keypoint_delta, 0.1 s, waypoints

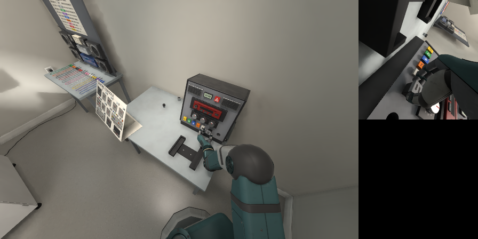R 196 690 440, 59 20 78, -80 0 60, 27, tips 16 25 124, 21 67 125, 5 67 125. Base. Head 70 51. Camera 786, 0 78 63, 100 0 0

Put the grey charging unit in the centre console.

R499500503488499508511499491t501520494i499487496m500494498 B500500499 E497500
